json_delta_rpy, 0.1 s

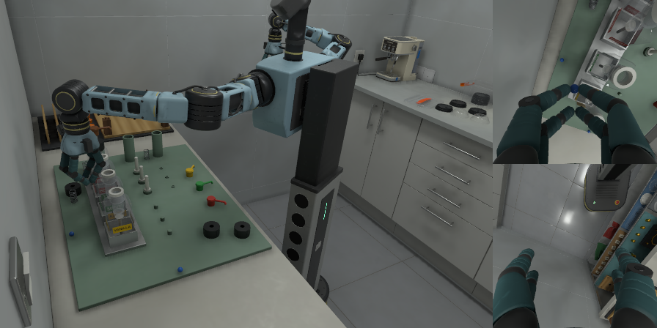R 339 -331 284, 0 0 -100, 0 100 0, 112, tips 19 -66 131, 19 66 131, -19 66 131, -19 -66 131. L 236 697 206, 1 0 -100, -4 -100 0, 9, tips 19 12 131, 19 -14 131, -19 -8 129, -19 8 129. Base. Camera -582 1136 736, 50 -72 -48, -80 -60 6

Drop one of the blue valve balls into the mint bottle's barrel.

{"right": {"position": {"x": -0.3, "y": -0.2, "z": 0.0}}, "left": {"position": {"x": 1.1, "y": -18.6, "z": -1.5}, "grip": 0.00}}
